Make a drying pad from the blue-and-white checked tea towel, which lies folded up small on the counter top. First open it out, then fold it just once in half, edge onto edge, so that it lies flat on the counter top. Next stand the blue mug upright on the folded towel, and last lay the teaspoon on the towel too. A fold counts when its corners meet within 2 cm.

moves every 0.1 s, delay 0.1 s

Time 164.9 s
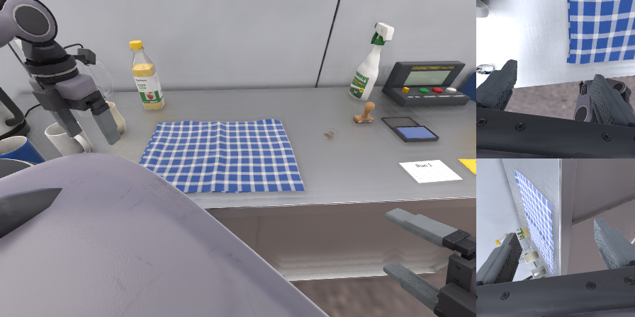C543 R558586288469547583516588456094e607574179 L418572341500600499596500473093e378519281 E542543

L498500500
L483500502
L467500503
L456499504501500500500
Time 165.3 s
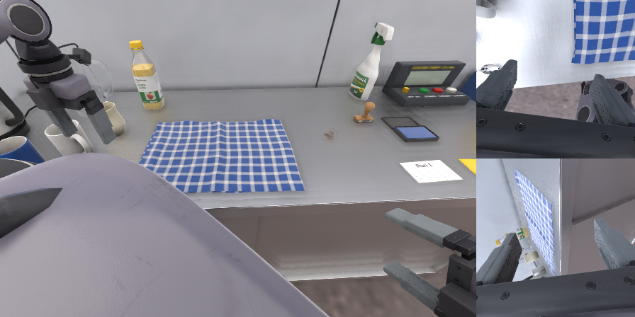C543 R558585288469547583516588456094e607574179 L413572341500600499596500473093e377519280 E542543

L451499504
L450499504
L451500505500500501500e498506493
L451500505
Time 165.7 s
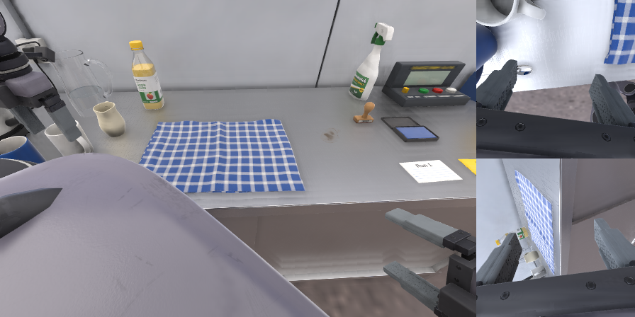C543 R558585288469547583516588456094e607574179 L393572344500600500596500473093e377519274 E542543

L450501505
L451502506
L452504507
L456505507
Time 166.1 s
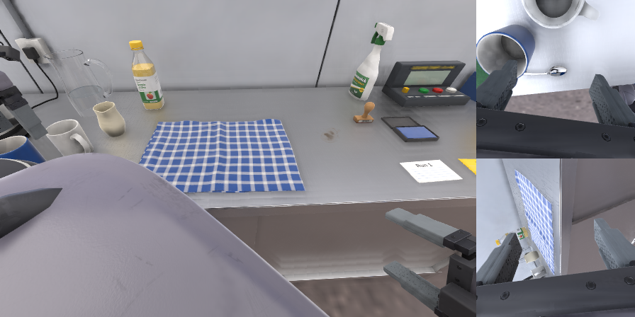C543 R558585288469547583516588456094e607574179 L373573346500600500596500473093e376521274 E542543

L461506507
L467505506501499501500
L475504505
L486502503
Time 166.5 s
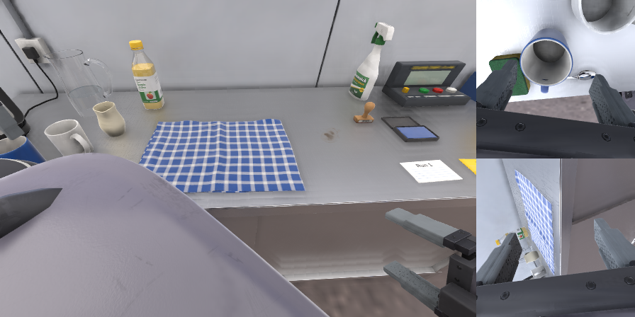C543 R558585288469547583516588456094e607574179 L357575349500600500596500473093e376523279 E542543

hold
hold
L500500500
L500502500
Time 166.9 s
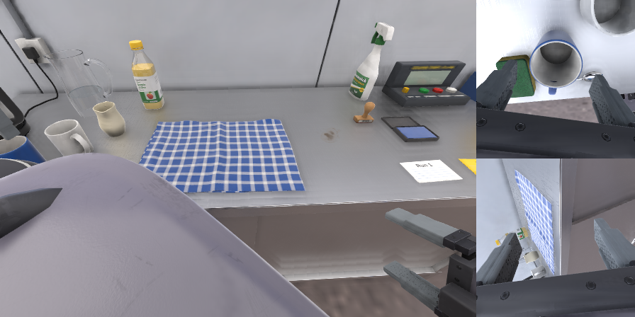C543 R558585288469547583516588456094e607574179 L355575350500600500596500473093e376523281 E542543

L500511500
L500521500e497511500
L499528501
L499531501500501500500
